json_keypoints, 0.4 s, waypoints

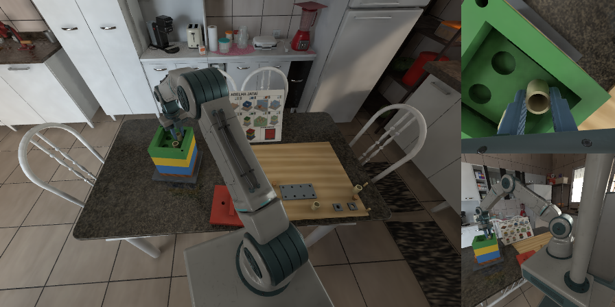R 666 155 217, 0 0 -100, 36 -93 0, 26. Base. Camera -4 125 838, 60 -21 -77, -33 -95 0
{"arm": {"points": [665.9, 154.6, 337.1, 658.2, 176.2, 217.1, 674.8, 133.4, 217.1]}, "base": [0.0, 0.0, 0.000]}

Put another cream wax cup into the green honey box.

{"arm": {"points": [665.6, 154.3, 329.6, 662.6, 163.8, 209.6, 669.8, 145.1, 209.6]}}
